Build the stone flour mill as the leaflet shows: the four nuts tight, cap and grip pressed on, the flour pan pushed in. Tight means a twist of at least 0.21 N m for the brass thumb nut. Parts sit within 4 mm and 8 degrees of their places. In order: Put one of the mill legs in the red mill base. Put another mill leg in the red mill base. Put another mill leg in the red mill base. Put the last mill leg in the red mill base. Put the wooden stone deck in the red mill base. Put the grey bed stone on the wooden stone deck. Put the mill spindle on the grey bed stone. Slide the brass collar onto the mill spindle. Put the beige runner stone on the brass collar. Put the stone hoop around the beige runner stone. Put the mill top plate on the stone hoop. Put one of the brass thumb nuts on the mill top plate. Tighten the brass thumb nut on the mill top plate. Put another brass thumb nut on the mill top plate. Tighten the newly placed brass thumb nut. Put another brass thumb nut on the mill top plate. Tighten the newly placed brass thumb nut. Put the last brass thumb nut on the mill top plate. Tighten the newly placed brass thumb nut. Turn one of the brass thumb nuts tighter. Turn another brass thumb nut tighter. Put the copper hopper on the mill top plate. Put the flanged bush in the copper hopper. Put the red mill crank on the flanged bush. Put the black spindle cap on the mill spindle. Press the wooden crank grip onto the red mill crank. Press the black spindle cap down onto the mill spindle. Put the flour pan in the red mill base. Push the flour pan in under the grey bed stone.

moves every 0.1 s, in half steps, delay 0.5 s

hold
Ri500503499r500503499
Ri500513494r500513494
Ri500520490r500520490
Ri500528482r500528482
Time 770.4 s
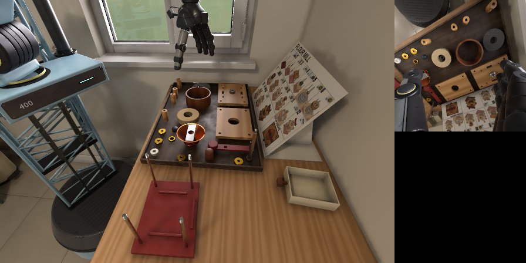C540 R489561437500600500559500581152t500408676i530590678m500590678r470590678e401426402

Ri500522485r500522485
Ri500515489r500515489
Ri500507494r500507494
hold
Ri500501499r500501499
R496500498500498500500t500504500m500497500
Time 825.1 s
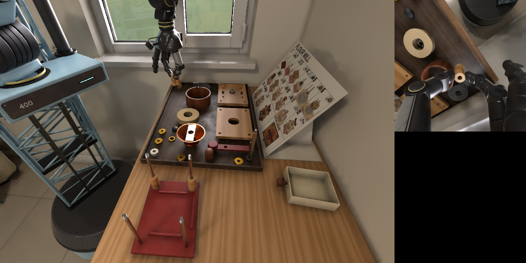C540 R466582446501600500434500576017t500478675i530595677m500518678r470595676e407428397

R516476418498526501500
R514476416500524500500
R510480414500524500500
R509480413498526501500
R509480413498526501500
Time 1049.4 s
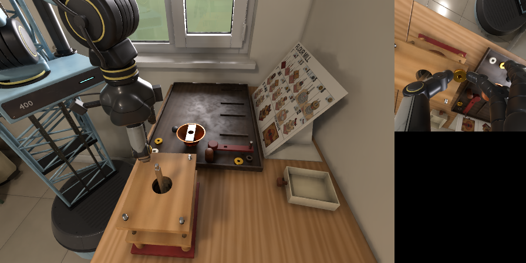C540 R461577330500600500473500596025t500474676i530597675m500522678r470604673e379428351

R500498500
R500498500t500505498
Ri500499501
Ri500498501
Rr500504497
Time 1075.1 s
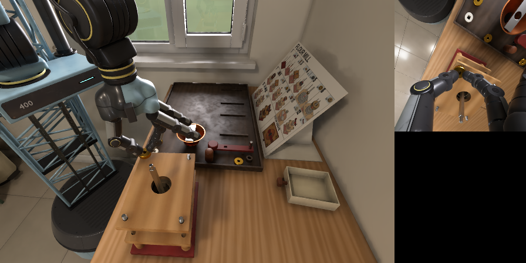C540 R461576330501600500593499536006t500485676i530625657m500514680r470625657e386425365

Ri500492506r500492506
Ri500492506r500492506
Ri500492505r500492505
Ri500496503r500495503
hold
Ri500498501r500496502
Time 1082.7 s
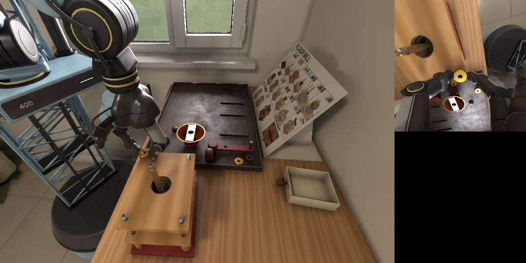C540 R460580329500600501409500541025t500475676i530613666m500523678r470613667e375433341

R500500500500514500500
R500500500500528500500i500496502r500498501
R500500500500542500500
R500500500500552500500
R500500500500558500500
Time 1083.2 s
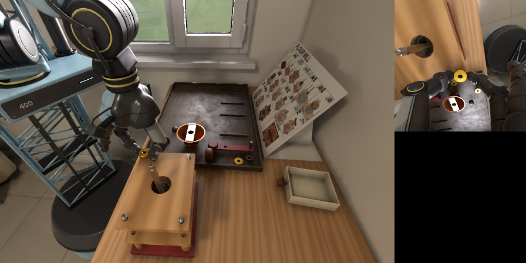C540 R460580329500600501409500541025t500475676i530601674m500523678r470601674e375433341

R500500500500560500500
R500500500498558501500
R498500501498558501500
R498500501500558500500
R500500500500554500500
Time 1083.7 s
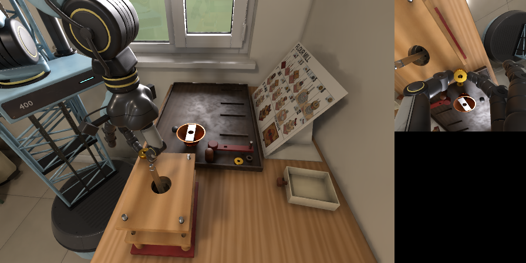C540 R460580329500600501424500565025t500475676i530595676m500523678r470598675e377432344

R500500500500544500500
R500500500500530500500
R498500501500514500500
hold
hold
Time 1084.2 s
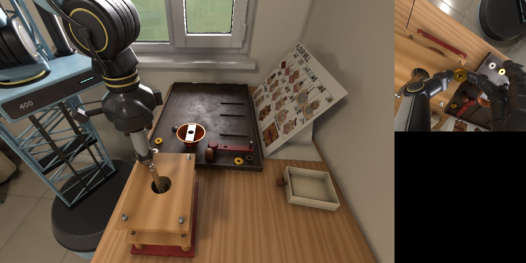C540 R460580329500600500467500594025t500475676i530594677m500523678r470598675e380429350

R500500500500504500500
R500500500500518500500
R500500500500534500500
R498500501500546500500
R500500500500554500500
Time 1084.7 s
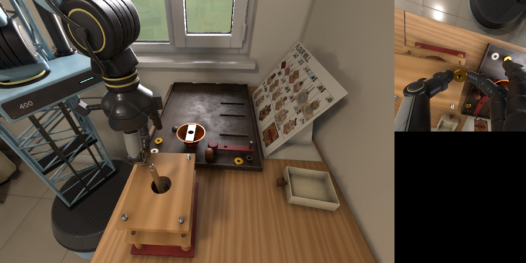C540 R460580330500600500490500599025t500475676i530594677m500523678r470598675e382429353

R500500500498558501500
R500500500498558501500
R498500501500558500500
R498500501500558500500
R500500500500558500500
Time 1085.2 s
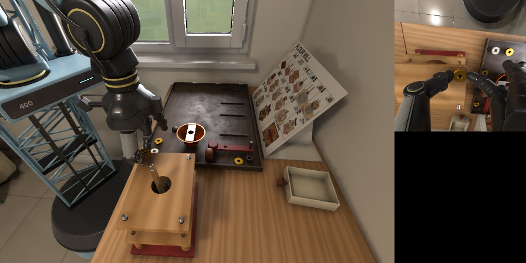C540 R460580330500600500511500599025t500475676i530594677m500523678r470598675e383428354

R500500500500554500500
R498500501500546500500
R498500501500532500500
R500500500500516500500
hold
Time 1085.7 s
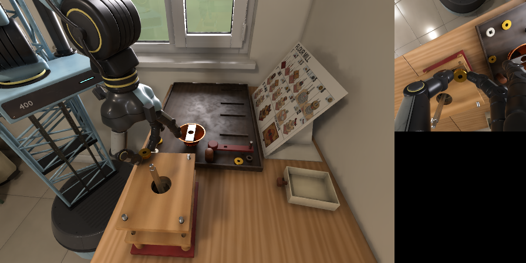C540 R460580330500600500559500581025t500475676i530594677m500523678r470598675e386427359

hold
Rt500506498m500492498r500499500
Rt500502499m500497499
Rt500499500m500501500r500501500
Rr500501500
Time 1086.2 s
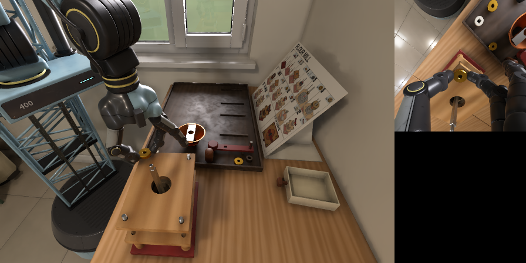C540 R460580330500600500583500555025t500475676i530594677m500523678r470598675e387427362

Rt500499500m500501500
Rt500499500m500501500
Rt500497500m500503500
Rt500495500m500504500
Rt500496500i500502499m500503500r500502499
Ri500516491r500514492
R500500500500498500500i500517491m500501500r500515491
R500500500500482500500i500517490r500513491
R500500500500462500500i500516489r500509493
R500500500500434500500i500513490r500510492
R498500501500414500500i500510492r500510492
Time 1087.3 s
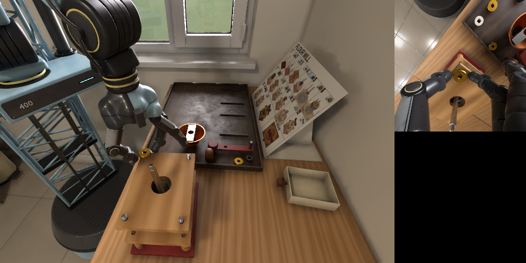C540 R460580330500600500583500555035t500470676i530595677m500528678r470598675e387427362

R498500501500404500500r500508494
R500502500500402500500
R500500500500402500500
R500500500502402499500
R500500500502402499500r500502498
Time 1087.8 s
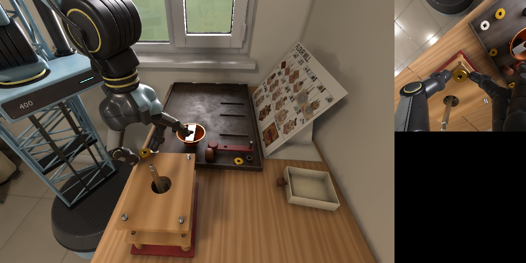C540 R460580330500600500566500575037t500469676i530620661m500529678r470617664e386427360

R502500499500402500500
R502500499500402500500
R500498500500404500500
R497500500502420499500
R500500500502440499500
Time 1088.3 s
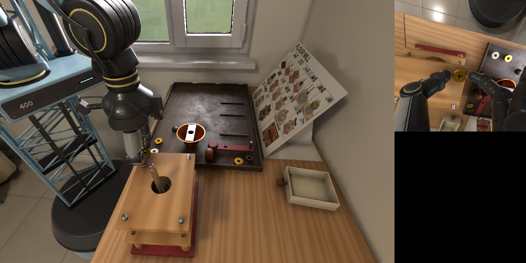C540 R460580330500600500485500599037t500469676i530624657m500529678r470623659e381429352

R498500501500466500500
R500500500
hold
hold
Rt500502500m500499500r500502498
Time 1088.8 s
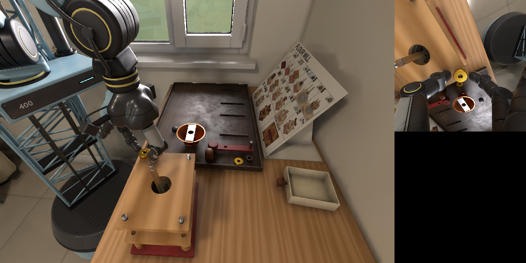C540 R460580329500600500416500554037t500469676i530624657m500529678r470623659e376432342

Rt500505500m500495500
hold
Rt500505500m500495500
Rt500503499m500496499r500502498
Rt500506498i500496503m500491497r500498501
Rt500507498i500491507m500490497r500494505
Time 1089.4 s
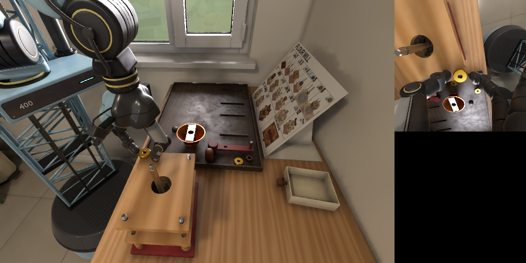C540 R460580329500600500409500541037t500469676i530624657m500529678r470623659e375433341

Rm500490497r500492506
Ri500492506r500493505
Ri500492506r500495503
Ri500492505r500499501
Ri500492505
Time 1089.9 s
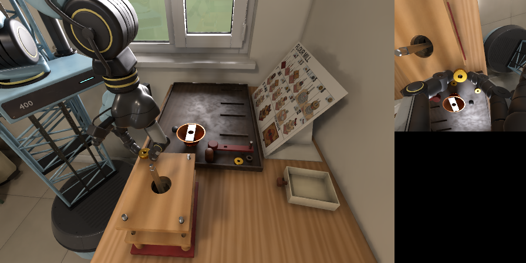C540 R460580330500600500409500541025t500474675i530622659m500523678r470619662e375433341

Ri500492505r500503498
Ri500492505
Ri500492505
Ri500504497
Ri500505497r500502499
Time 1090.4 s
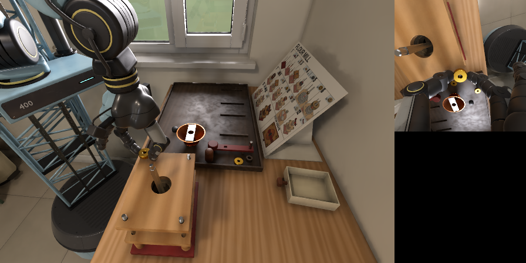C540 R460580330500600500409500541025t500475676i530609669m500523678r470605672e375433341

Ri500505497
Ri500505497
Ri500505497r500502499
Ri500505497r500502499
Ri500505497r500502499
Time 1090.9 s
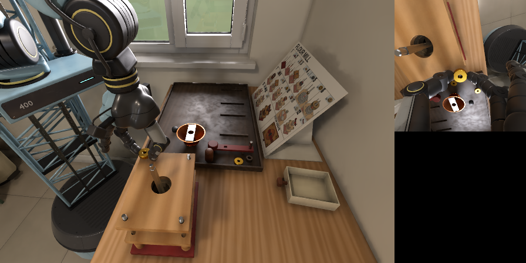C540 R460580330500600500409500541025t500475676i530602673m500523678r470605672e375433341

Ri500505497r500502499
hold
hold
R500498500500508500500
R500498500500528500500
R500498500500544500500
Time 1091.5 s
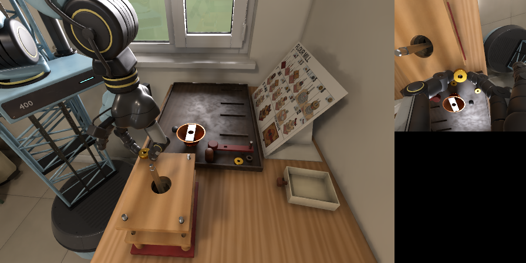C540 R460580330500600500409500541025t500475676i530612667m500523678r470609670e375433341

R500500500500554500500
R500500500500558500500
R500498500500560500500
R500498500500558500500
R498500501500558500500
R498500501498558501500
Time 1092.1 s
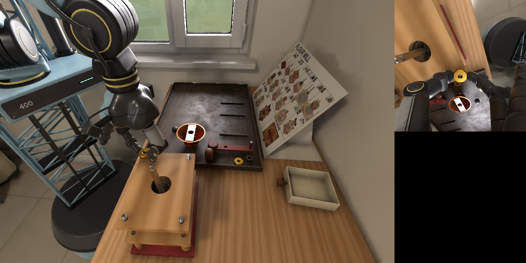C540 R460580329500600500417500556025t500475676i530615665m500523678r470610669e376432343

R500498500498558501500
R500498500500558500500
R500500500500558500500
R498500501500558500500
R498500501498558501500
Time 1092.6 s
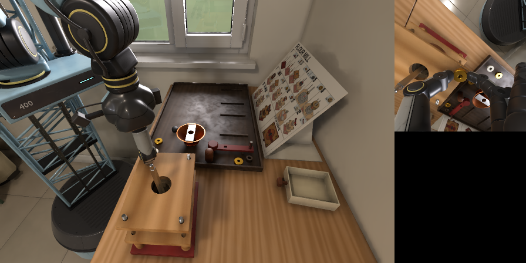C540 R460580329501600501457500590025t500475676i530615665m500523678r470610669e379430349

R498498501500558500500
R500498500500558500500
R500500500500558500500
R498500501498558501500
R498500501498558501500
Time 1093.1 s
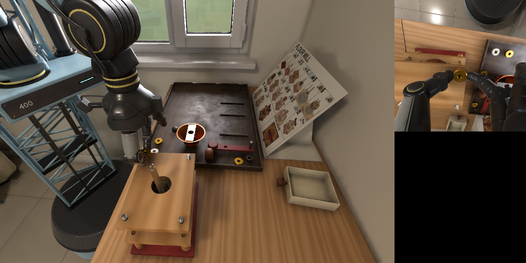C540 R460580330500600500508500600025t500474676i530615665m500522678r470610669e383428354

R498500501500554500500
R500500500500548500500
R498500501500532500500
hold
hold
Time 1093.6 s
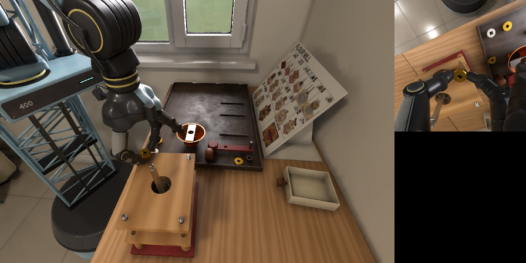C540 R460580330500600500557500582025t500474676i530615665m500522678r470610669e386427359

Ri500502499r500502499
Ri500495503r500496503
Ri500497502r500499500
Ri500495503r500495503
Ri500495503r500495503
